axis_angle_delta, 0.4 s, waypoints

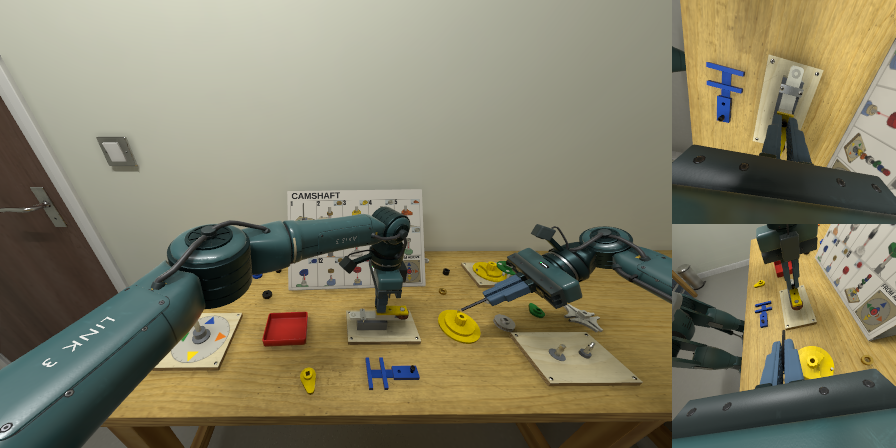R 460 -330 964, -1 82 -58, 100 0 -1, 4. L 500 -110 902, -1 -1 -100, 100 2 -1, 9. Base. Camera 121 -1 1312, 89 -1 -46, -1 -100 0

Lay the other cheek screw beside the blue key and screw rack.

right position: 0.0 0.0 0.0; gripper: 0.0
left position: 0.0 0.0 1.9; rotation: 0.01 0.01 -1.00 1.0; gripper: 0.7
base: 0.0 0.0 0.0
